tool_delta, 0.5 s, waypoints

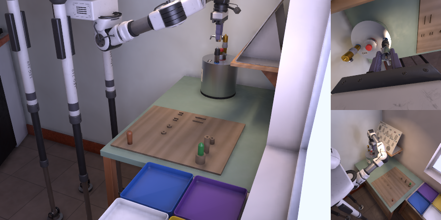R 261 414 1600, 0 100 0, -41 0 -91, 25. Base. Camera 741, 0 46 89, 100 0 0

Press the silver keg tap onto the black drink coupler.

R500498509500500500487
